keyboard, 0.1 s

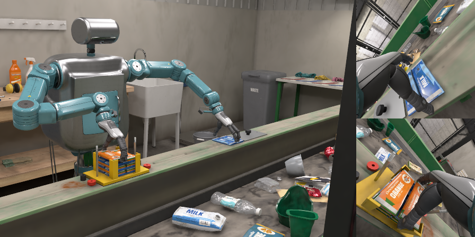R -233 510 1481, -5 100 -7, 71 -2 -70, 96, tips 16 -21 118, 21 110 121, 4 109 124. L 268 571 1992, 8 100 5, -71 2 70, 96, tips 15 26 115, 21 -120 115, 4 -120 117. Base. Camera 593, 1 23 97, 100 -3 0

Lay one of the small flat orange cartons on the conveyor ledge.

R> r14 L> a5 r12 s5
